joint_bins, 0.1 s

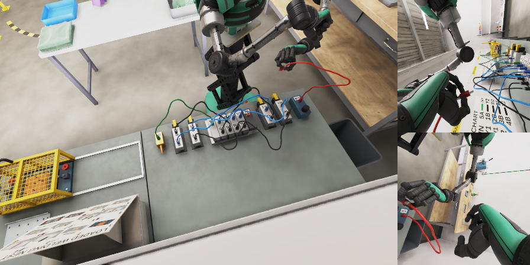R joints 65 33 -24 97 97 -93 -83, 494 -103 473, 57 36 -74, -53 85 1, 22, tips 17 21 107, 17 72 108, 6 44 74, -10 40 66, -21 39 59. L joints 71 33 -88 99 0 26 18, 426 -154 317, 45 -83 -33, 66 56 -51, 1, tips 18 -35 105, 19 -57 107, 7 -44 63, -10 -43 56, -22 -42 51. Torso joints 370. Base. Camera 705 -821 992, -40 23 -89, 65 75 -9

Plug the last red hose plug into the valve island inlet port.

128 128 128 128 128 128 128 59 128 128 128 128 128 128 128 128 128 128 128 128 128 128 128 128 128 128 128 128 128 128 0 128 128 128 128 128 128 128 128 128 128 128 128 128 128 128 128 128 128 128
